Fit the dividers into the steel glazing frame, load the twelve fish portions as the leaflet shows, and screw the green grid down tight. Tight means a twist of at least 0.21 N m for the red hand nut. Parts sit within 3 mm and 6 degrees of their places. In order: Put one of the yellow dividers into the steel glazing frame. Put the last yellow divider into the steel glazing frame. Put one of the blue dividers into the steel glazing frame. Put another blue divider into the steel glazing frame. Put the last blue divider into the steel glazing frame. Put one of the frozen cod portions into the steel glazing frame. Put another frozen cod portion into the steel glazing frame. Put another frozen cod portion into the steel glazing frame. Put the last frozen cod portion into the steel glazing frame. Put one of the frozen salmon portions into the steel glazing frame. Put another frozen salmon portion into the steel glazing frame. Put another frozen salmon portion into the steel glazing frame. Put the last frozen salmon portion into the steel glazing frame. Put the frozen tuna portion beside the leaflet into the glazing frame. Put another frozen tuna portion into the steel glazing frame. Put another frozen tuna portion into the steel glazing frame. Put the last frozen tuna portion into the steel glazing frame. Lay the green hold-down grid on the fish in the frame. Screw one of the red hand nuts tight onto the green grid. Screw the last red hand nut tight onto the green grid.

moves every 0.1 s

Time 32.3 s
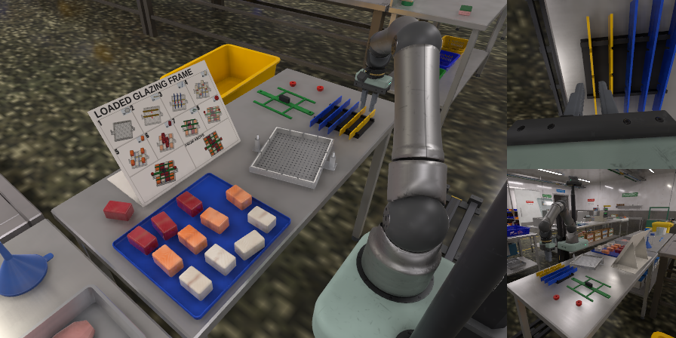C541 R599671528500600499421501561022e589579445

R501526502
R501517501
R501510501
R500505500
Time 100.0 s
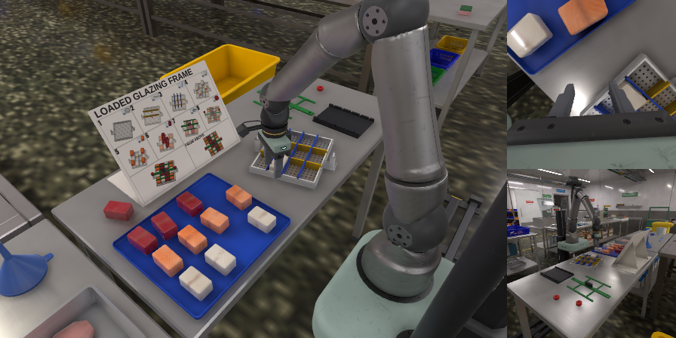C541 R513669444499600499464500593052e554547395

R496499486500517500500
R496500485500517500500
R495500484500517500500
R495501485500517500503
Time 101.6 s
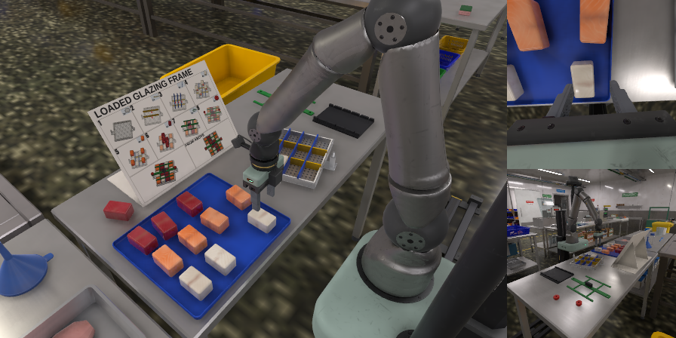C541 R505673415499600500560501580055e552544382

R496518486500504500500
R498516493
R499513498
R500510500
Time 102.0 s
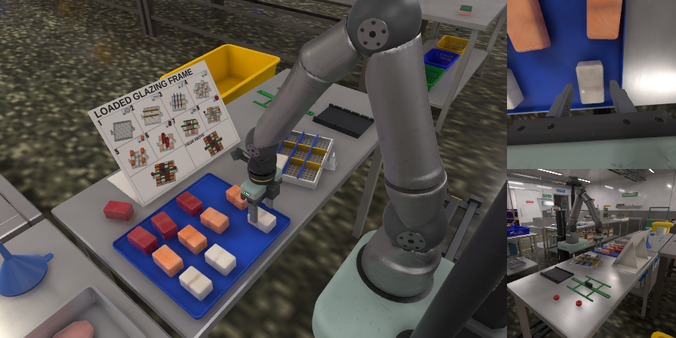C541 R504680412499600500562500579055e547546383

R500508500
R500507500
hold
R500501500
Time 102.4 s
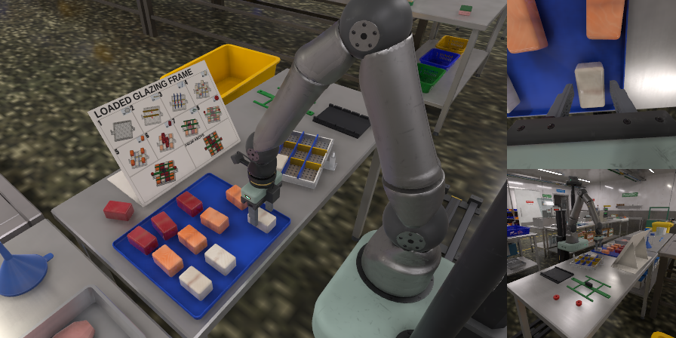C541 R504682412499600500562500579055e545547385

R500500500
hold
R500500500500500500497
R500501500500500500496
R500501500500500500497
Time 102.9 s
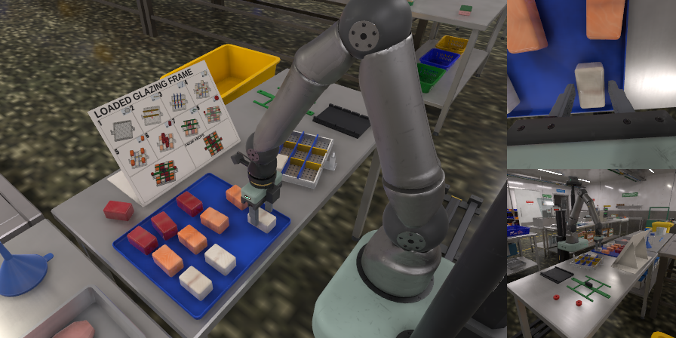C541 R504683412499600500562500579049e544547385

hold
R501500500500500500497
hold
R500500500500500500497
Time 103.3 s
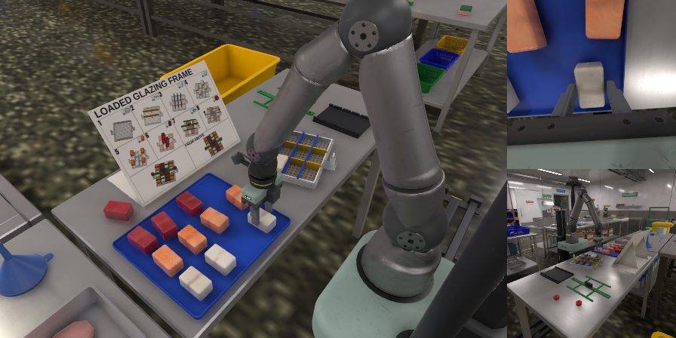C541 R505683412499600500562500579043e544547385

hold
R500500500500500500497
hold
R500500500500500500497
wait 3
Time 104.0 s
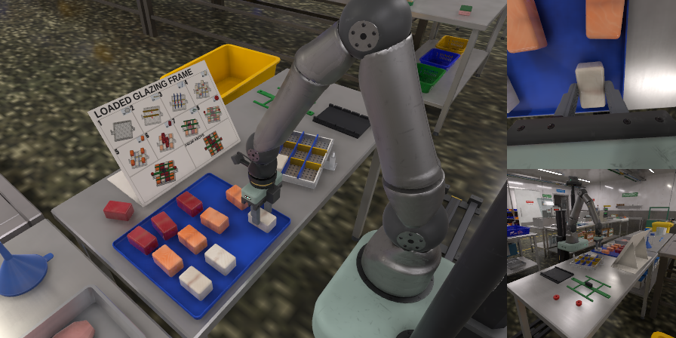C541 R505683412499600500562500579041e544547385

R500497500
R500494500
R499488500
R499483501
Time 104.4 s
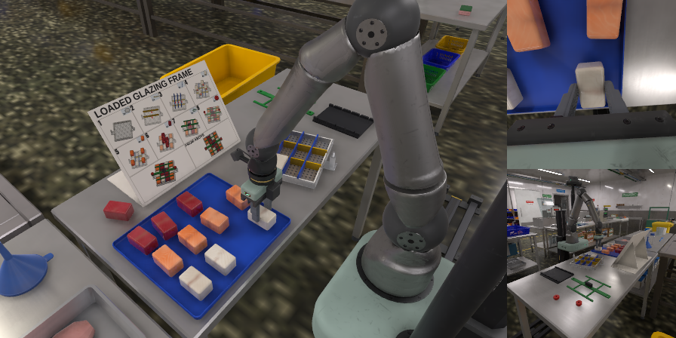C541 R504679412499600500562500579041e547546384

R501476503
R504472508
R505473519500503500500
R504479530500506500500
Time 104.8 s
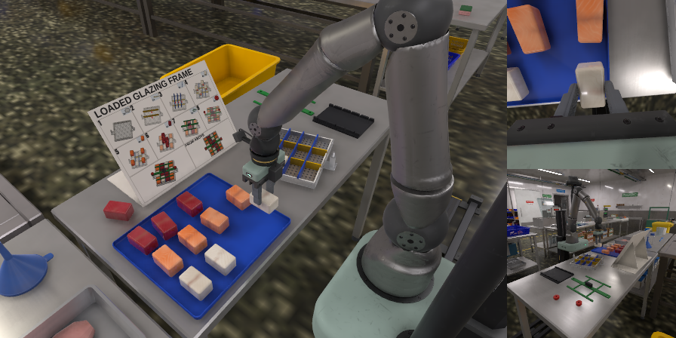C541 R506668418499600500564501577041e555543381

R503487534500510500500
R503494534500514499500
R503497532500517499500
R503499529500518500500
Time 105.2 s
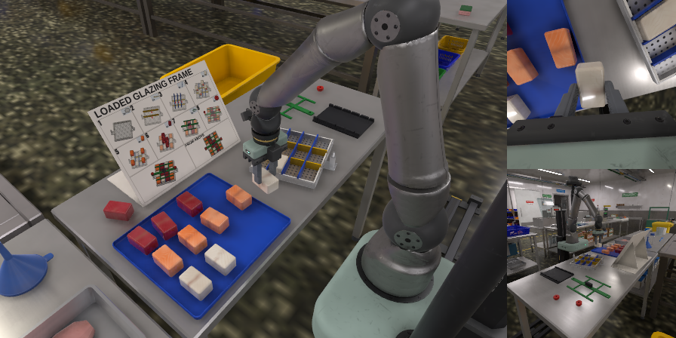C541 R507665433500600500580500560041e553544385

R504499528500517501500
R504500529500517500500
R504501528500517500500
R505501528501517500500
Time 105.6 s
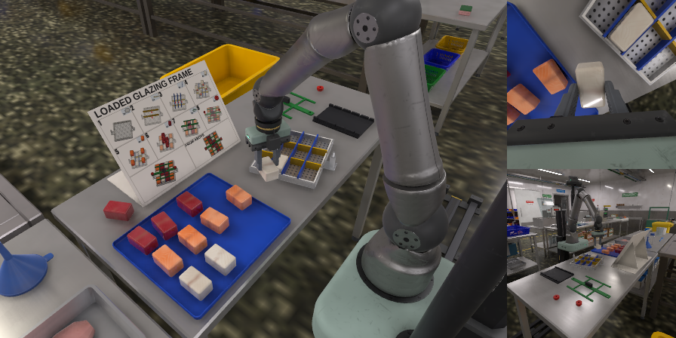C541 R508665445499600500593501538041e550546390

R504500530501517500500
R503500532500518500500
R502500531500518500500
R503499529500517500500e487509512
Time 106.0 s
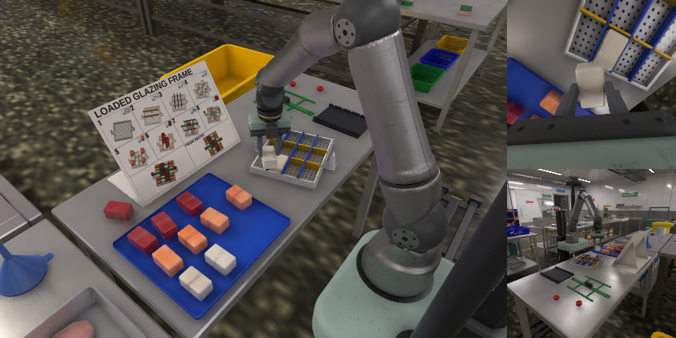C541 R510665459500600500599500511041e545550396

R503499528501517500500
R502500529501517500500
R504499529500517500500
R505498529500517500500
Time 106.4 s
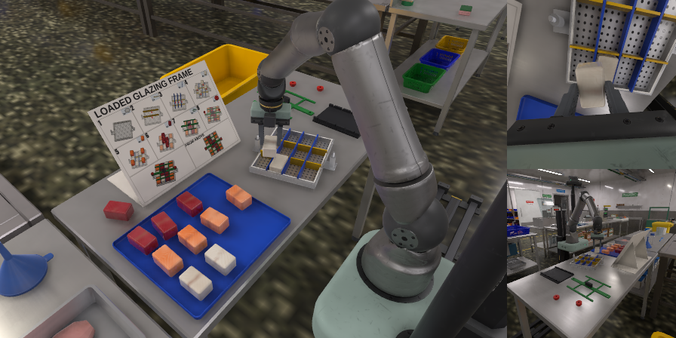C541 R511665472500600501599500484041e540554402

R504499530500517500500
R504502533500515500500
R504506534500511500500
R504508532501507500500
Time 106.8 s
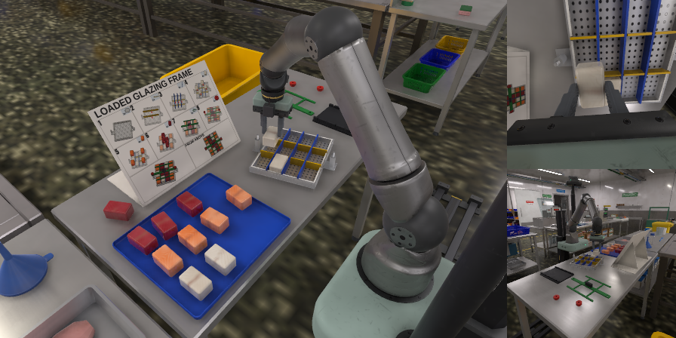C541 R512666485500600500594500466041e536561411

R502512523
R500515513500501500500
R500514506
R501511503
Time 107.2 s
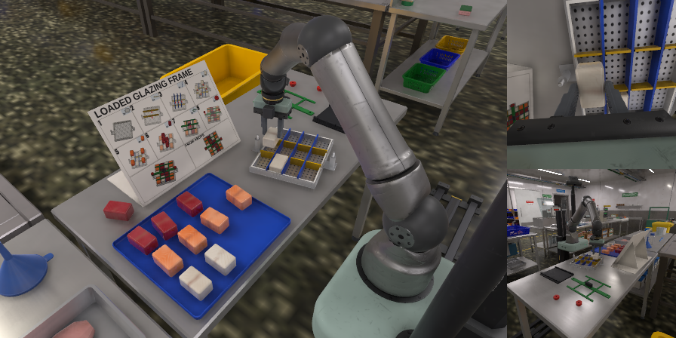C541 R513672492500600500593500463041e533567417

R501508501
R500506501
R500504500
hold
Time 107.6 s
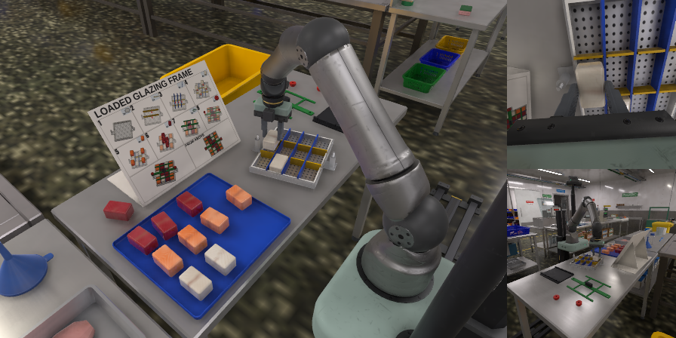C541 R513675492500600500593500463041e533568418

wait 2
R500501500
R501502501
R501504501
R500506501
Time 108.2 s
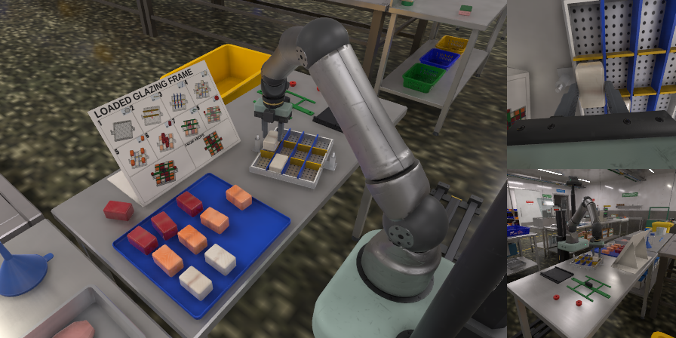C541 R513675493500600501593500463041e533568419

R500508500
R500509500
R500509500
R500508500
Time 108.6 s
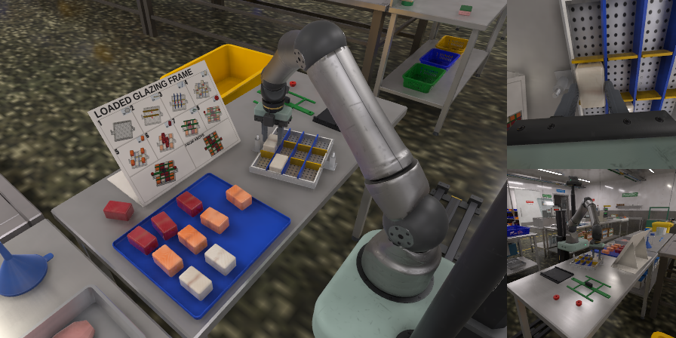C541 R513680493500600500593500463041e532570420

R500506500
R500504500
R500502500
hold
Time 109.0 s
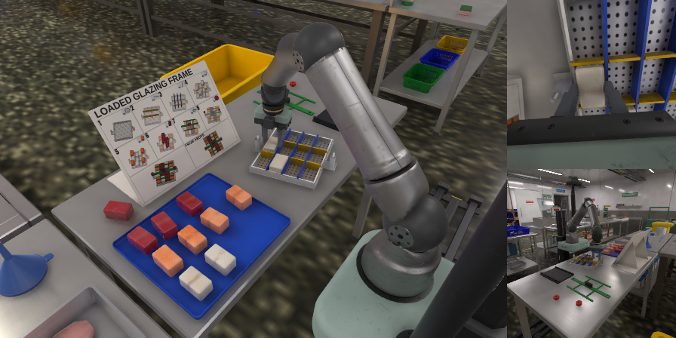C541 R513682493500600500593500463041e531571421

hold
R500500500500500500508
hold
hold
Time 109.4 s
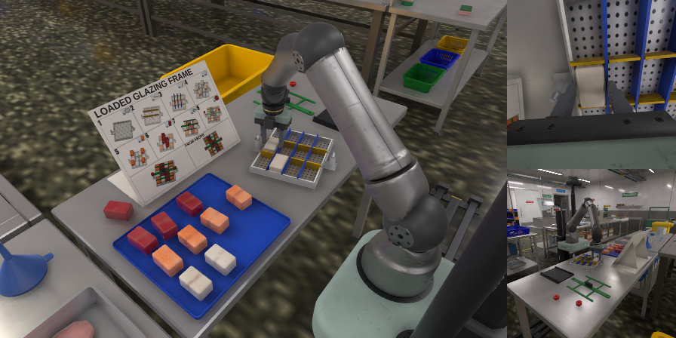C541 R513682493500600500593500463049e531571421

hold
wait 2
R500496500
R500491499
R499485498
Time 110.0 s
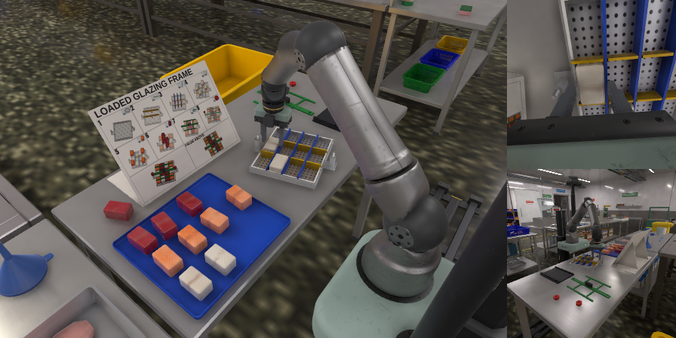C541 R513679493500600500593500463049e532570420

R498480495
R495478486500499500500
R492480474500497500500
R488486464500494500500
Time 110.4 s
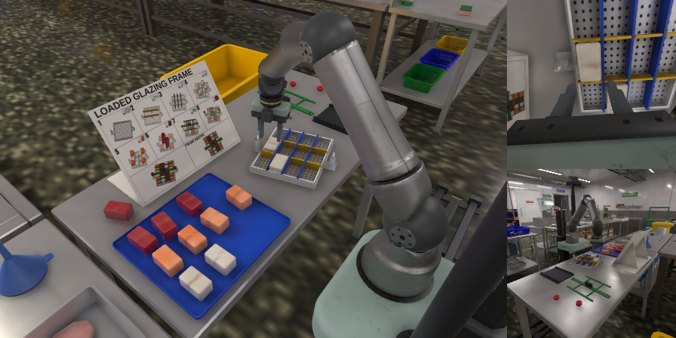C541 R510670484500600501594500466049e534564413

R487493457500490500503
R486497456500486500500
R484499457500484500500
R484500457500483500500
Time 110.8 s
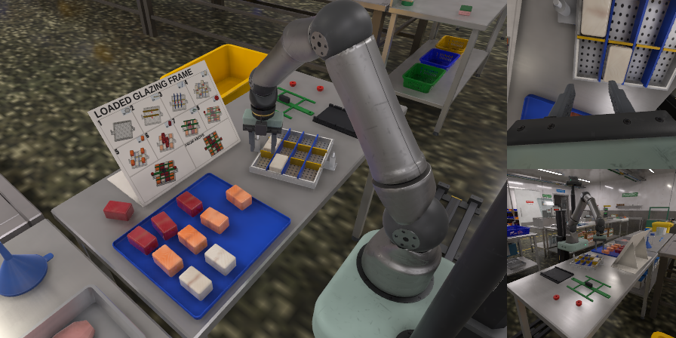C541 R504669465500600501599501487052e536556402

R485500456500482500500
R485499455499482500500
R484498454499482500500
R486499455500483500500
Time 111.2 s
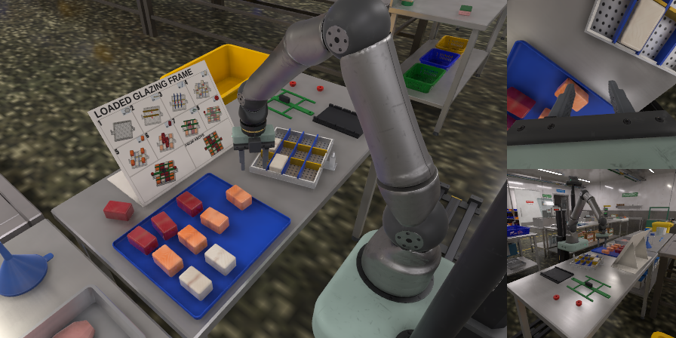C541 R498669444499600501599501515052e540551392

R488500457500483500503
R487501457499482500500
R486502457500482499500
R487502457500483500500
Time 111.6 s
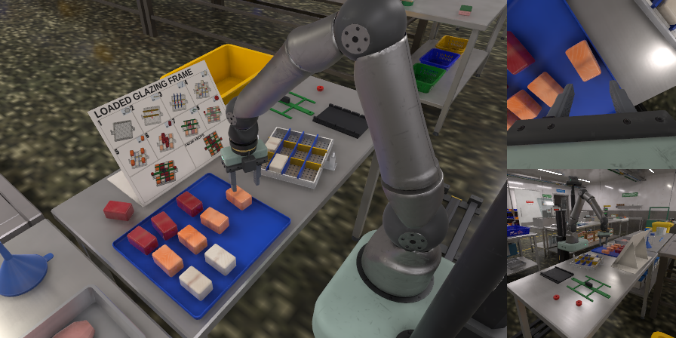C541 R492669425500600501591500541055e543548385

R488501457499483500500
R488499457500482500500
R487499455500482500500
R486499455499483500500
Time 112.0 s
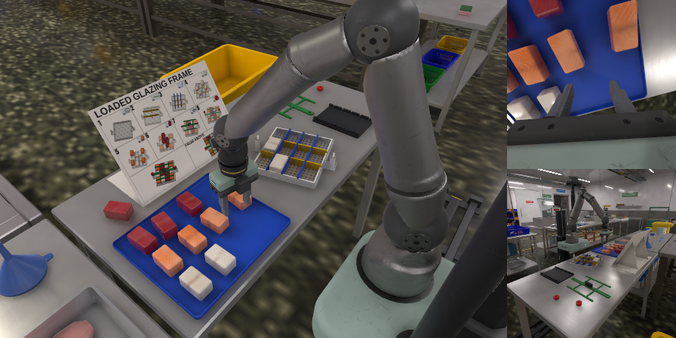C541 R487669405499600501577500564055e545546379

R485499457499484500500
R485502457500486500500
R486507458500490500500
R488514464500494500500
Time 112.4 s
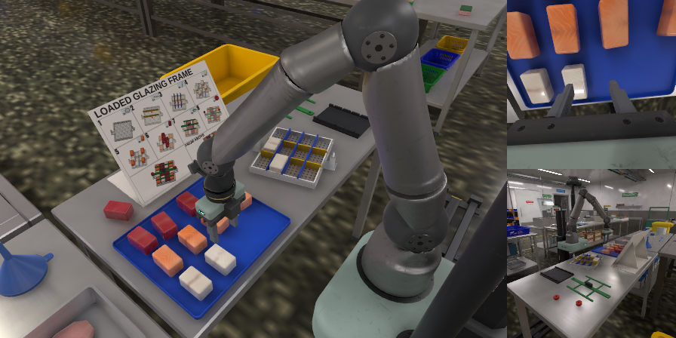C541 R481671387499600501563500577055e543546374

R491519472500497500500
R495520483
R498518492
R500514497
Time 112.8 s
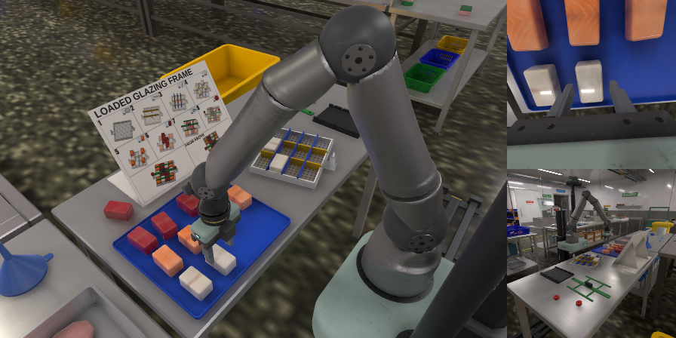C541 R479679380500600501562500578055e535549372

R500510498
R500508500
R500507501
R500504501
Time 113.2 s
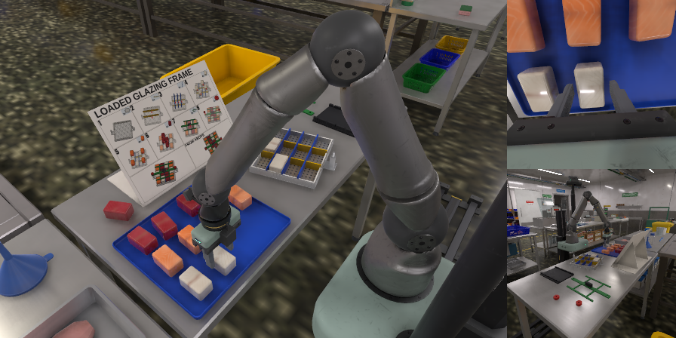C541 R479683380499600500562500578055e533551372

R500501500
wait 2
R500499500500500500497
R500498499500500500496
hold
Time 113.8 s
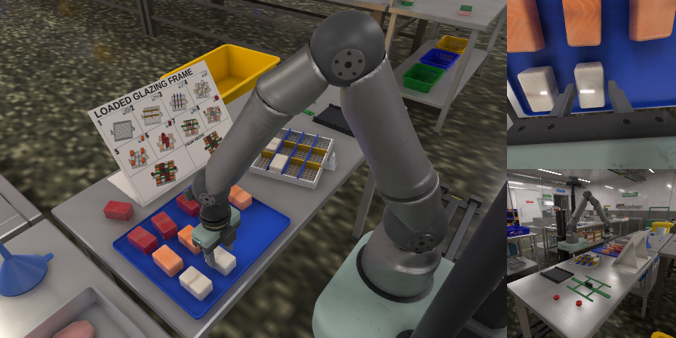C541 R479682380499600500562500578051e533551372

R500500500500500500497
hold
R500500500500500500497
hold
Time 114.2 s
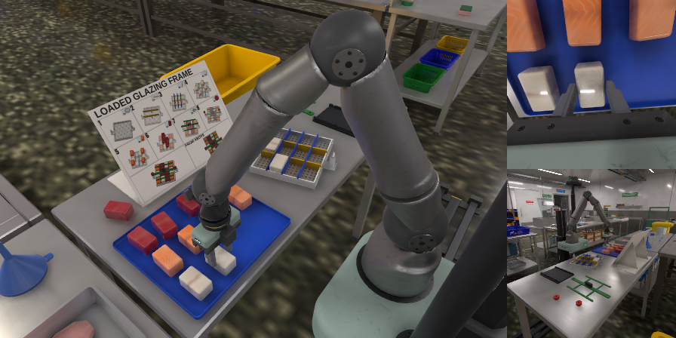C541 R479682380499600500562500578045e533551372

R500500500500500500497
hold
R500500500500500500497
hold
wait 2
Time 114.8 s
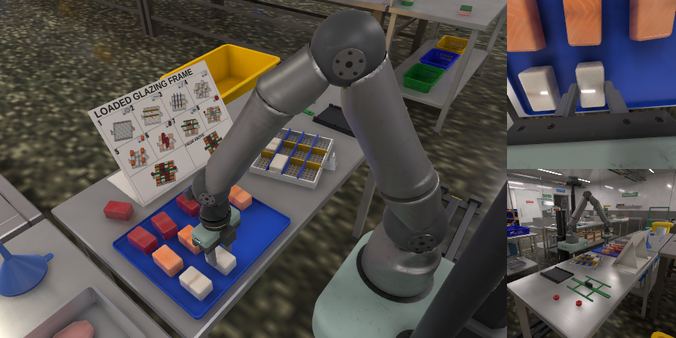C541 R479682380499600500562500578041e533551372

R500498500
R500494499
R500488499
R500484500
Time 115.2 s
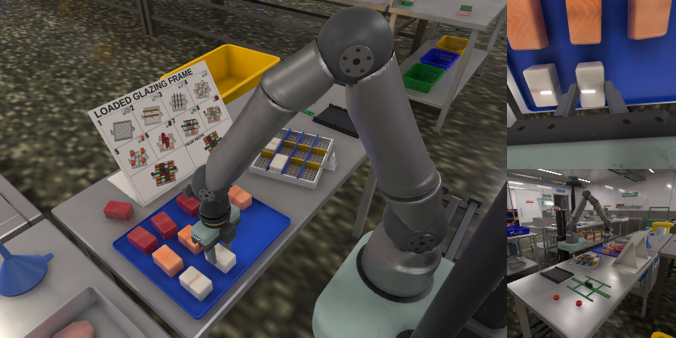C541 R479679379499600500562500578041e535550372

R501478502
R504473506
R510473517500501500500
R516477528500502500500
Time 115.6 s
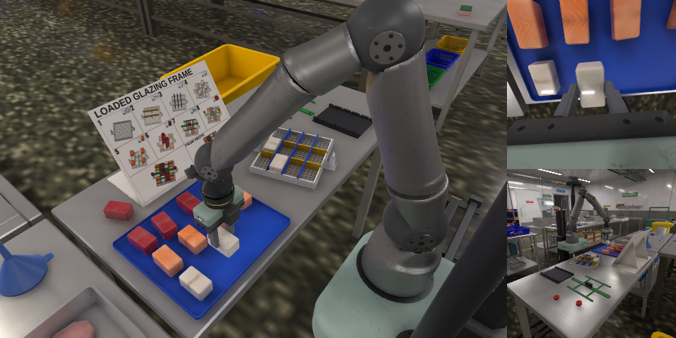C541 R482668385499600500563500578041e544546372

R520486537500505500500
R522494542500508500500
R521498543500511500500
R521497542500514500500
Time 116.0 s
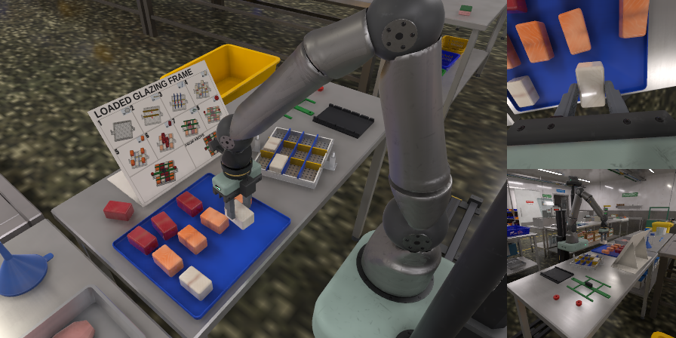C541 R490665401499600500571501570041e551544376

R523498542500516500500
R525499543500516499500
R525500542500516499500
R524500542500517500500
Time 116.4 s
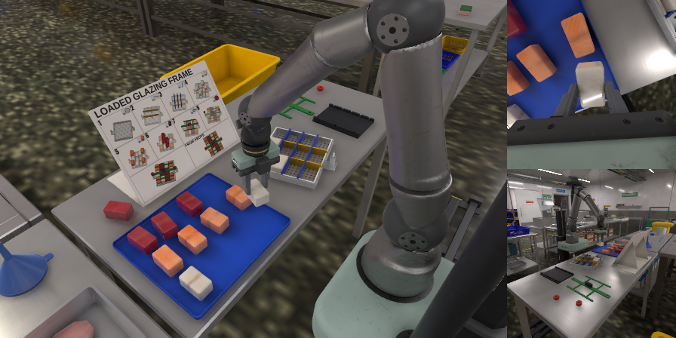C541 R502665422499600500588501548041e553543380

R525500543501517500500
R526500544501516500500
R525501543500516500500e493504513
R524501541500516500500
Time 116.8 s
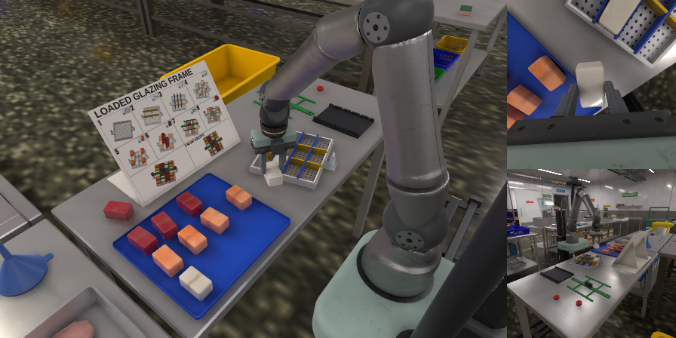C541 R513665441499600500597501524041e552545386

R522499542501517500500
R523498544500517500500
R524499545500516500500
R523500544500516499500
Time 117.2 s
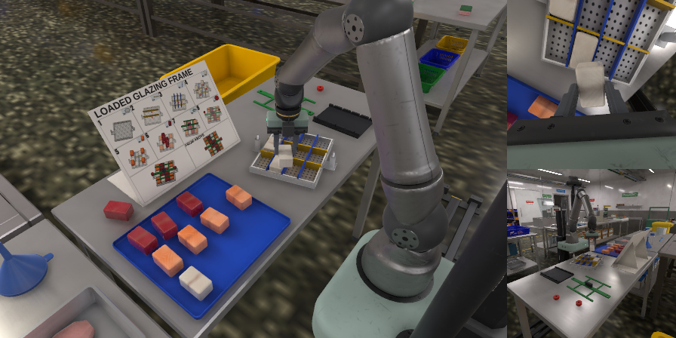C541 R523665461499600500600501499041e549548394

R523500543500517499500
R523500543501516500500
R523500543501515500500
R523500543500514500500
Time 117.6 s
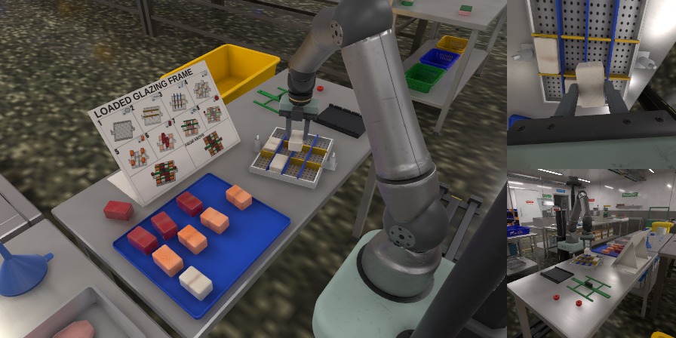C541 R533665480500600500597500474041e545553406

R522501543500512500500
R522502541501509500500
R519505536501505500500
R515509529500502500500
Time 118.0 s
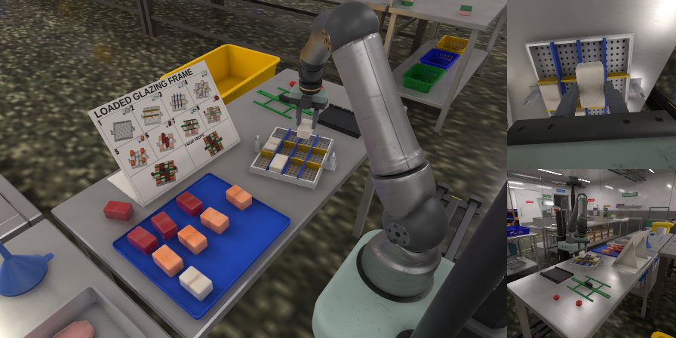C541 R541666498500600500593500464041e545561418

R510512519500501500500
R506514511
R503512505
R501509502
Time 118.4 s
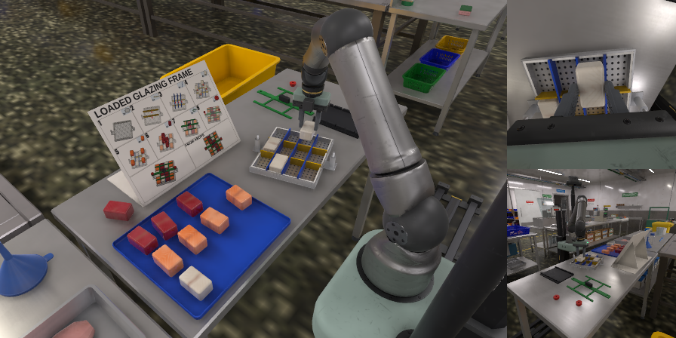C541 R544672502500600500593500463041e545566425

R501508500
R501507499
hold
hold
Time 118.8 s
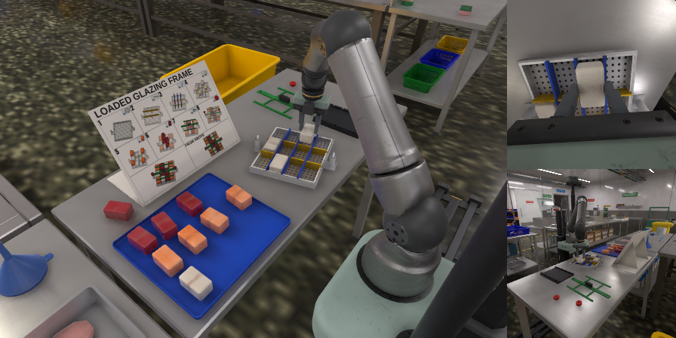C541 R544674502500600500593500463041e544567426

hold
R500501499
R500503499
R500505499
R500507499
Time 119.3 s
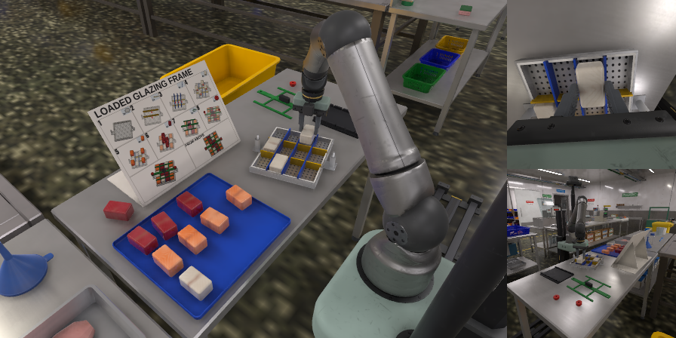C541 R544676502500600500593500463041e544567426

R500509499
R500510500
R500509500
R500507499
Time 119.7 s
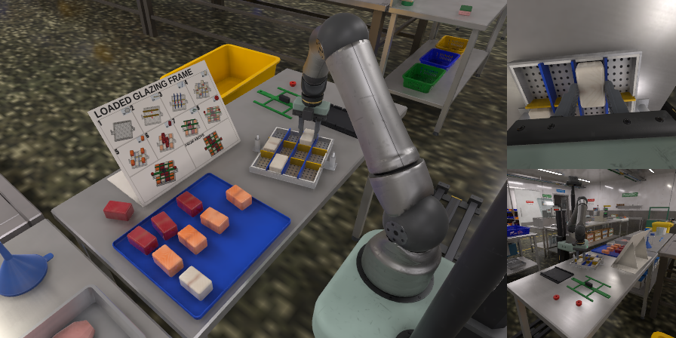C541 R544680501500600500593500463041e544569428

R500505499
R500504500
hold
R499501500
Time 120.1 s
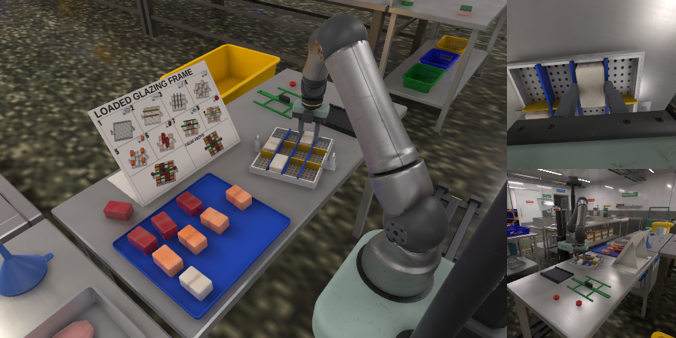C541 R544682501500600500593500463041e543570428

hold
R500500500
hold
hold
R501499500
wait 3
R500500501500500500508
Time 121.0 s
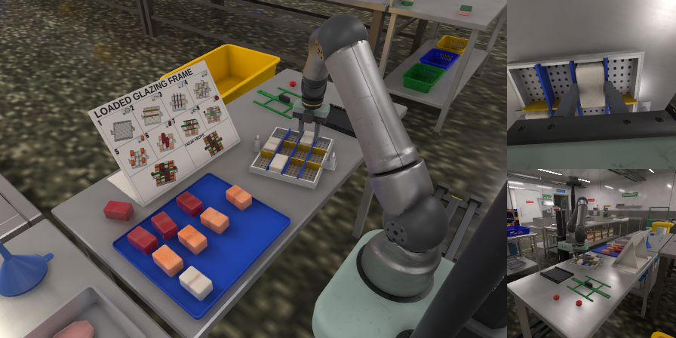C541 R544682501500600500593500463041e544569428

hold
hold
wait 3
R500496500
R499491499
